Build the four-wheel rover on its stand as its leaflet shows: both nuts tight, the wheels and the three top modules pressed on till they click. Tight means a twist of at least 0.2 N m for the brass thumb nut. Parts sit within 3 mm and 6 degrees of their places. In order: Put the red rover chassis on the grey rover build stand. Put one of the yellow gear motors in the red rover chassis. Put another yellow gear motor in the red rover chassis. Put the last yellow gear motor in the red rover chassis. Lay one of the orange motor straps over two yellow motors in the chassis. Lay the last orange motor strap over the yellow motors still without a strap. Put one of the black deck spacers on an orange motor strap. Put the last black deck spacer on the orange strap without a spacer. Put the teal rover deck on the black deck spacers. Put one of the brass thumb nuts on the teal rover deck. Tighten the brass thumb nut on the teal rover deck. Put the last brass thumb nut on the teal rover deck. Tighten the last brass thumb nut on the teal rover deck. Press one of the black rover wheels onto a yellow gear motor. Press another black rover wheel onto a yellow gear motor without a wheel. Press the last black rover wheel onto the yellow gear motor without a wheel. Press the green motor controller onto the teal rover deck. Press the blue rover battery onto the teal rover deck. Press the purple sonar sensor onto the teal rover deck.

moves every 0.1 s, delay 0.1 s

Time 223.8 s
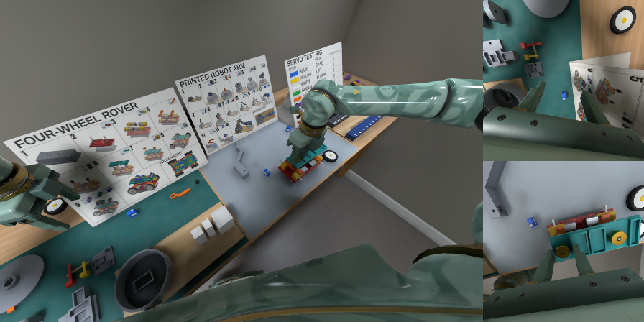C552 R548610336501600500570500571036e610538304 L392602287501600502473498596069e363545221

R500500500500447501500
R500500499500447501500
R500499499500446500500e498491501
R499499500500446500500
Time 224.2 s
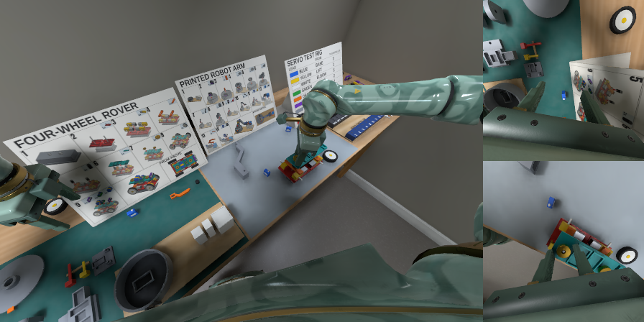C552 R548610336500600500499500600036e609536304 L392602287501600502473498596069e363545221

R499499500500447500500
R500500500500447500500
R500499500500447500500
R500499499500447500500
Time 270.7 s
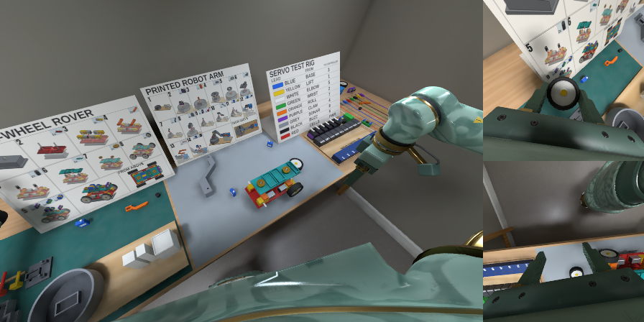C552 R584603315499600500419499441071e634548263 L348600282523582552592499461056e367538189

B514433522
B514432522
B515431523
B515430524
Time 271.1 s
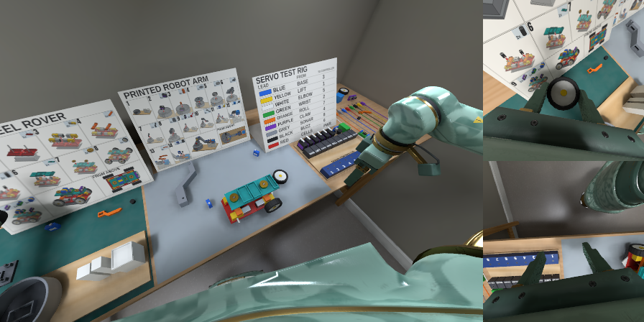C552 R584603316499600500419500441071e634548263 L348600282523582552592499461056e367538190

B515431523
B515432523
B515433523
B514434522
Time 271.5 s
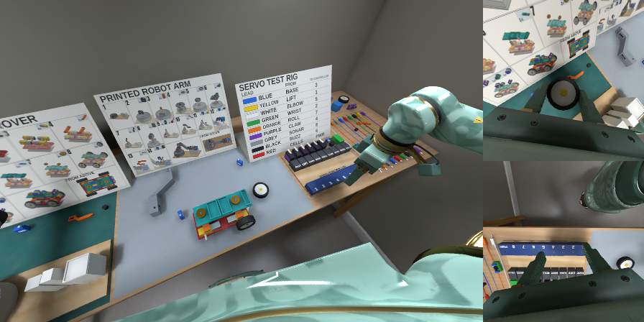C552 R584603315499600500419499441071e634548263 L348600282523582552592499461056e367538190

B513435521
B513438521
B513441520
B512445518
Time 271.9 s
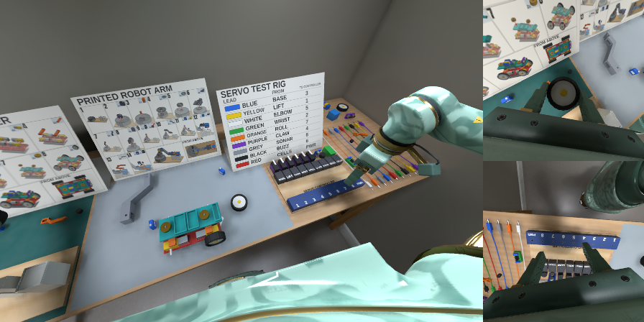C552 R584603316499600500419499441071e634548263 L348600282523582552592499461056e367538190

B511448517
B510452516
B509457515
B508461513
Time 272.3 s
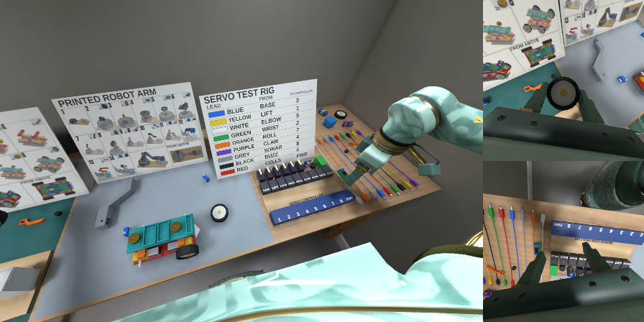C552 R584603315499600500419499441071e634548263 L348600282523582552592499461056e367538189

B507466511
B506472509
B504477508
B503482506
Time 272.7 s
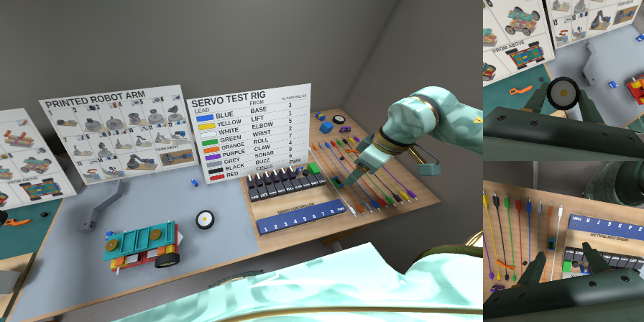C552 R584603315499600500419499441071e634548262 L348600282523582552592499461056e367538189

B503488504
B502494502
hold
hold
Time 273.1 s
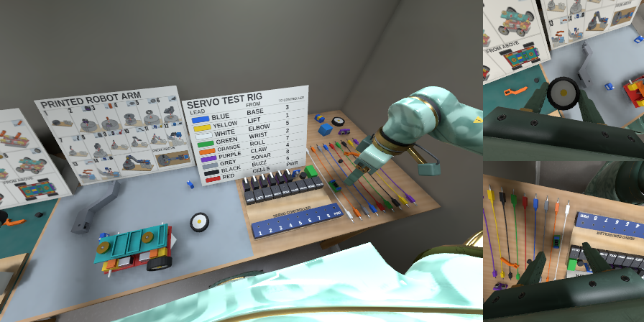C552 R584603315499600500419499441071e634548262 L348600282523582552592499461056e367538189

hold
hold
hold
hold
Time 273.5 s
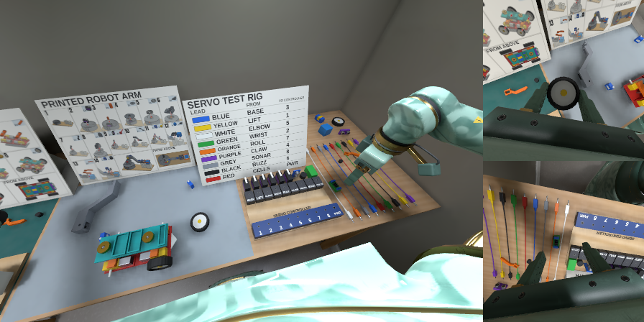C552 R584603315499600500419499441071e634548263 L348600282523582552592499461056e367538189

L501500500
L505501500496498502500
L511502501491496503500
L523503503483494505500
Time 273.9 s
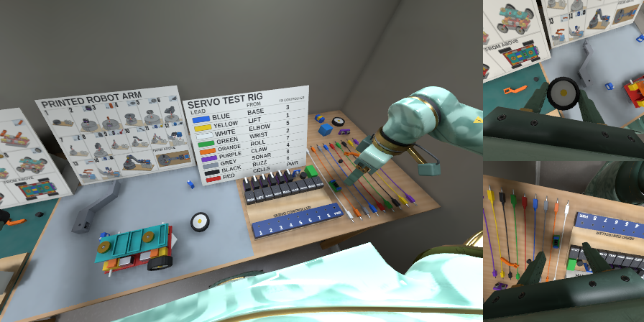C552 R584603315499600500419500441071e634548263 L350601282520586548593499463056e367537190

L532504504476491507500
L537505503472489509500
L539505501470488509500
L540505501469487507500
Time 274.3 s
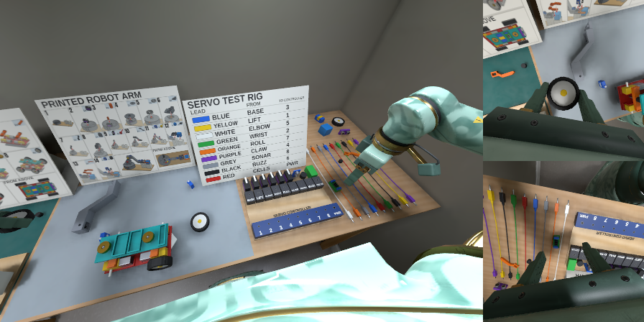C552 R584603315499600500419500441071e634548263 L365603283505599514598498478056e364540203

L542504501468487505500
L544503501467488504500e502513570
L545502501467488502500
L545499502467488501500
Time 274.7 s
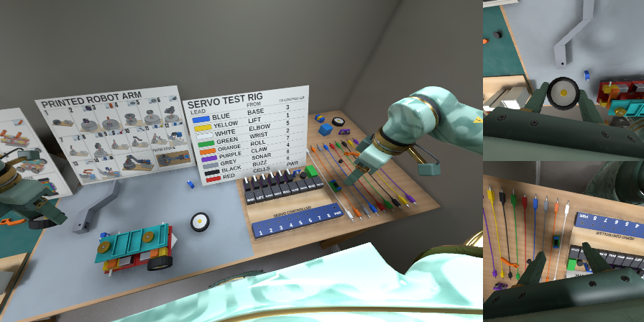C552 R584603315499600500419500441071e634548263 L383605284501595469600498497056e364545231

L547498502467488499500
L548497502468488497500e525499561
L546498503470488496500e528497554
L537502503476490497500e526500542
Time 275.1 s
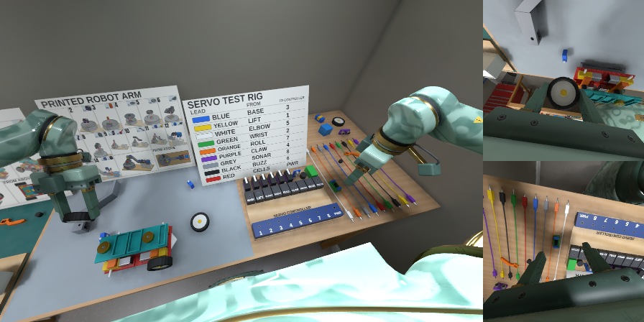C552 R584603315499600500419500441071e634548263 L402604285513570430599498516056e375546257

L527509502483493497500e521506529
L515524501491496498500
L506537500497498499500
L502540499
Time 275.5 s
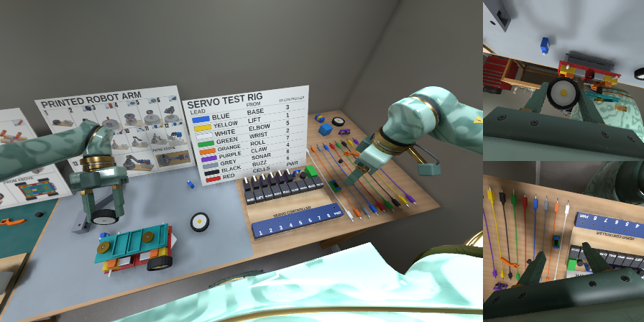C552 R584603315499600500419500441071e634548263 L410614286520557420597499523056e382552266

L501535499
L500525499
L500515500
L500506500
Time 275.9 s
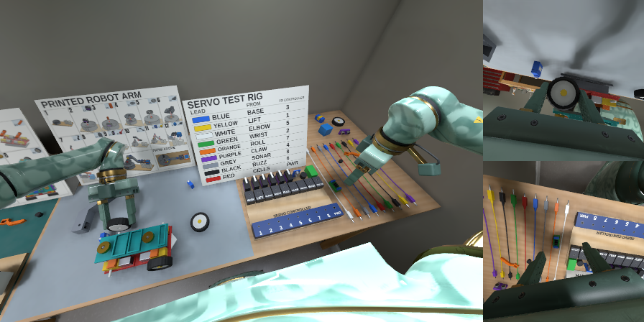C552 R584603315499600500419499441071e634548263 L410625286520557420597499524056e385559267

hold
L500499500500500500500
hold
hold
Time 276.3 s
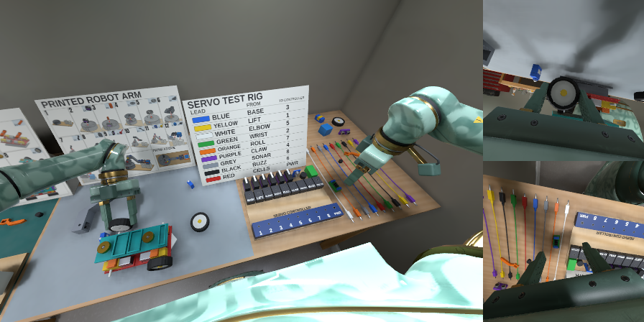C552 R584603315499600500419499441071e634548263 L411625286520557420597499523056e385559267

L500499497
L501499495
L501499494
L501500494
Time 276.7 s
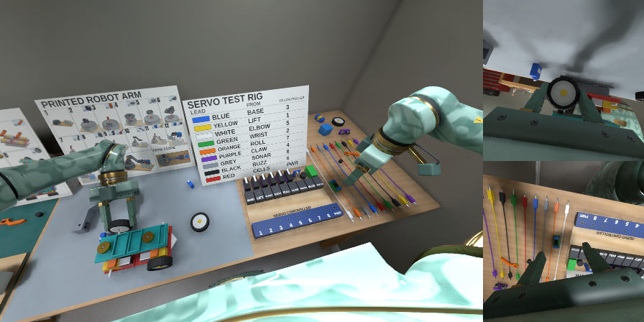C552 R584603315499600500419499441071e634548263 L411625284520557420597499523056e384559266

L501500493
L502500492
L501500494
hold
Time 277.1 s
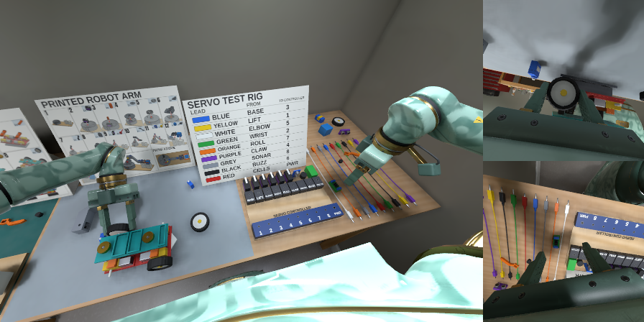C552 R584603315499600500419499441071e634548263 L411625282520557420597499523056e383559264

hold
hold
L501499497
L502499495
L502500494
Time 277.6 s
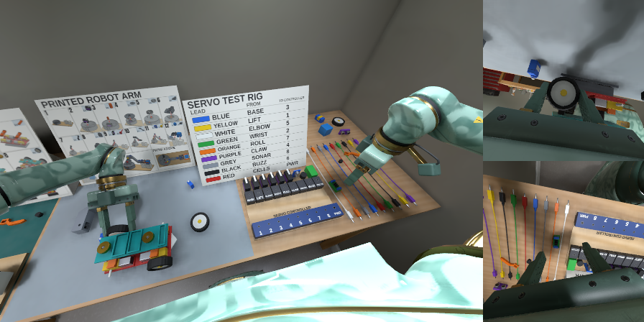C552 R584603315499600500419499441071e634548263 L412625281520557421597499523056e382559263

L502500494
L502500494
hold
hold
L501500499
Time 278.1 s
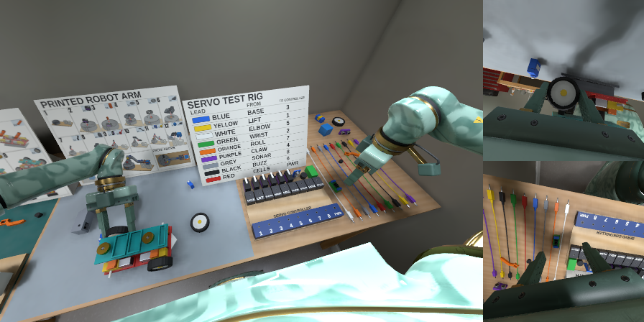C552 R584603315499600500419499441071e634548262 L412625280520558421597499524056e381559262

L500500502
L500500503
hold
hold
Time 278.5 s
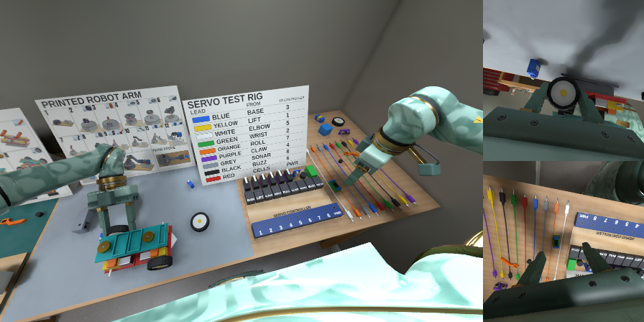C552 R584603316499600500419500441071e634548263 L412625281520557420597499523056e382559264

L499500501500500500515
hold
hold
hold
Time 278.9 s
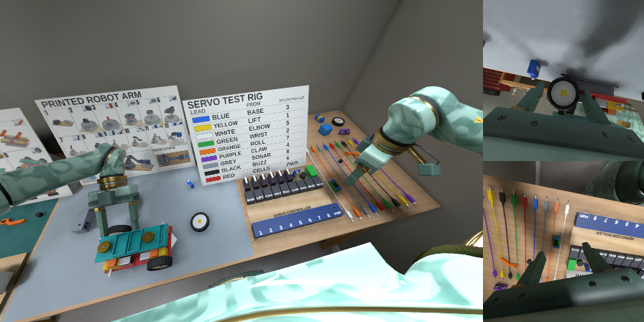C552 R584603315499600500419499441071e634548263 L411625281519557420597499523071e383559264

hold
hold
L498484508
L496467516
L497454515501501500500
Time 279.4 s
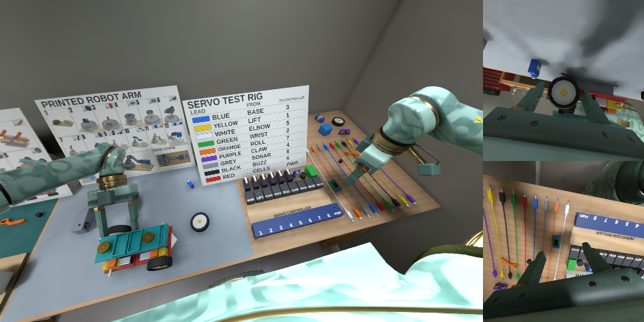C552 R584603315499600500419500441071e634548263 L411621284520557420597499523071e383555266

L500450508502504500505
L504460503506512501500
L509475501511521501500
L514489502516529500500
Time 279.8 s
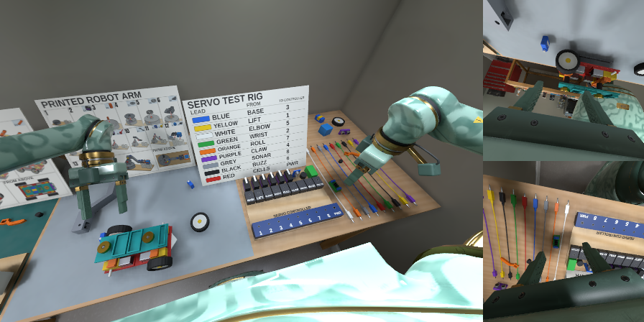C552 R584603315499600500419500441071e634548263 L411603287509563423599499511076e381543267

L516497505518533498500e503493504
L517502505519535495500
L519503506519536493500
L521502506518536490500
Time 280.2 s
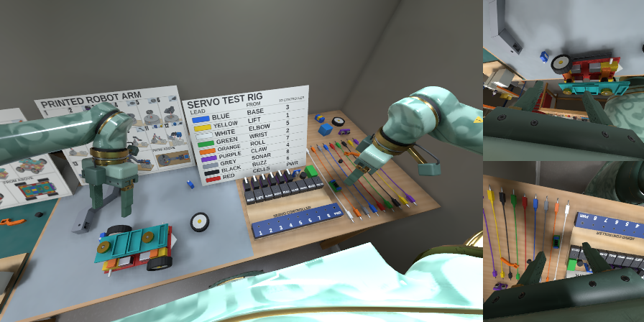C552 R584603315499600500419499441071e634548263 L418602289479581446593498462076e382540267

L522501506517536488500
L523501506515536486500
L524501505513535484500
L526501505510535482500
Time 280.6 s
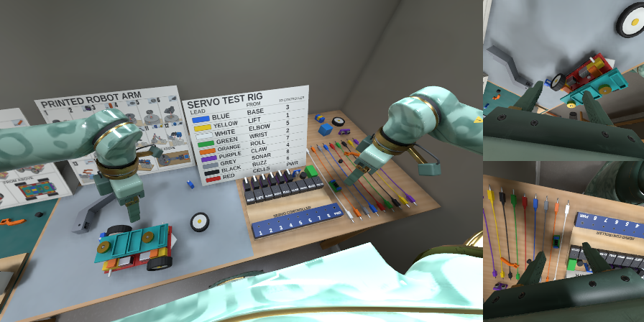C552 R584603315499600500419499441071e634548263 L428603292475595480559499419076e380540265

L527501504508536481500
L527501503505536480500
L527501502502536480500
L527500500500535479500
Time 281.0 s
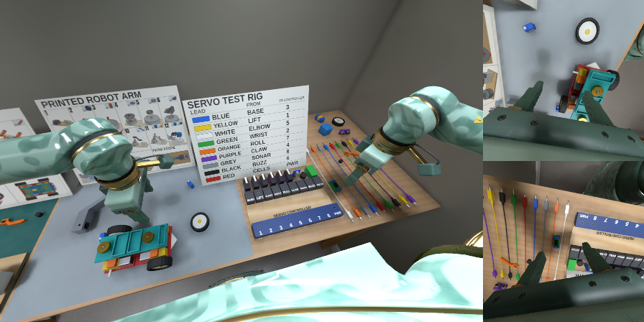C552 R584603315499600500419499441071e634548263 L440603294497600498509498400076e377543261

L527499498497535479500
L527499497494536480500
L526499496492536481500
L525498495489535482500
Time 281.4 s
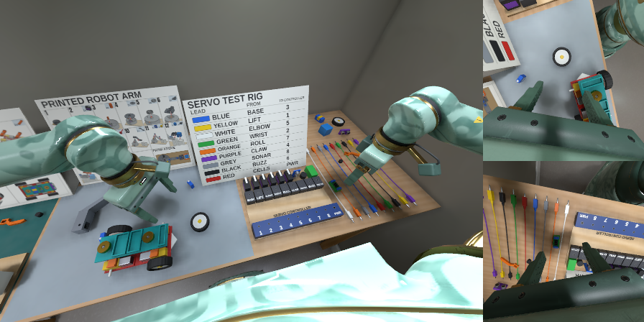C552 R584603315499600500419500441071e634548263 L452603293523597487456498410076e378547262

L524497495487535483500
L523498494485536485500
L521498494484536487500
L518499496484532490500
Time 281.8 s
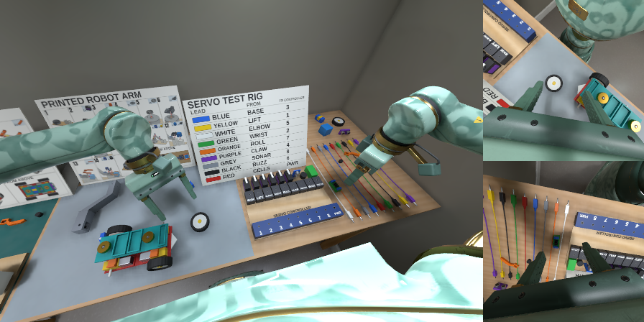C552 R584603315499600500419500441071e634548263 L462602291529584454417498445076e390548274

L514502497486527494500
L509515497491519497500
L505529498496510498500
L501539498
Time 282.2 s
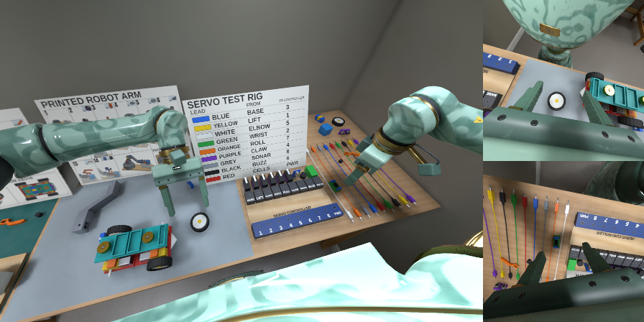C552 R584603315499600500419500441071e634548263 L468606289515572432403499477076e403551283

L499541499
L500532499500500500500
L501518500
L500507500
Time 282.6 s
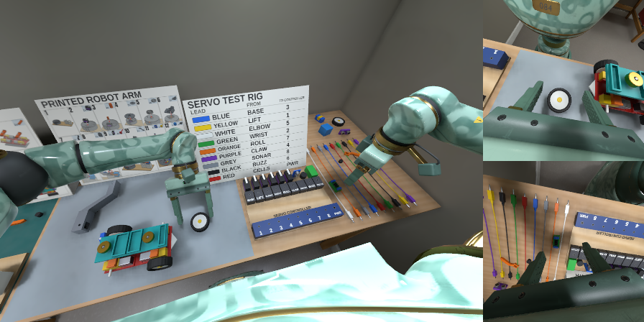C552 R584603315499600500419500441071e634548262 L468621289515571431402499478076e406558284

L499502499
hold
hold
L500508501
